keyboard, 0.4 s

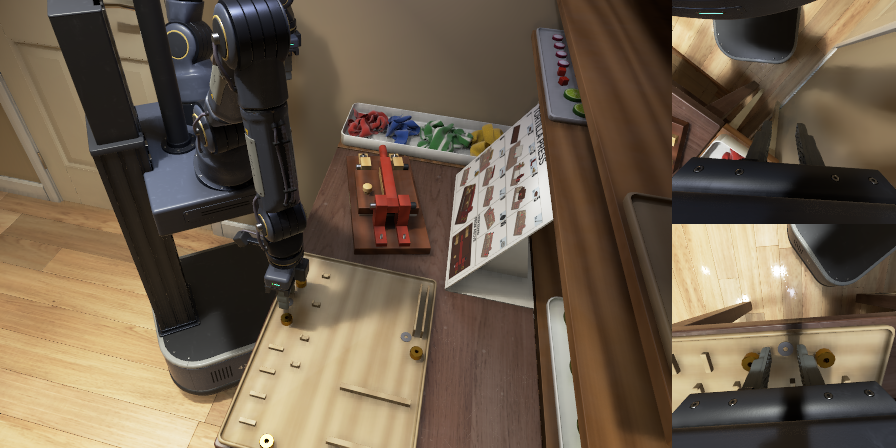R -75 809 609, 0 100 0, 22 0 98, 32. L -124 663 1303, 0 100 0, -40 0 92, 30. Base. Camera 1601, 2 70 71, 100 -3 0

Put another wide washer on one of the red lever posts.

R> f1 w1
